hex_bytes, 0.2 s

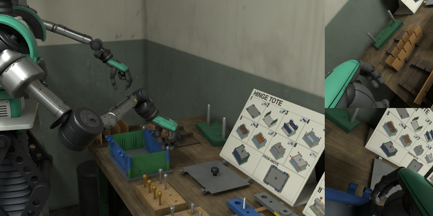R 17 570 1317, 2 100 0, 99 -2 17, 12, tips 14 32 124, 24 59 125, 6 60 125, -10 43 56, -22 42 51. L -194 462 1763, 0 100 0, -100 0 1, 31, tips 15 -24 124, 23 -70 125, 6 -70 125, -10 -40 66, -21 -39 59. Base. Camera 664, 0 31 95, 100 0 0

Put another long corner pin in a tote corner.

800800800800800800C2D80C7FA8007FF8277FE8008008007FD7EA84C80C7F1835800800800800800800AE5800800800800800800800800800800800800800800800800800800
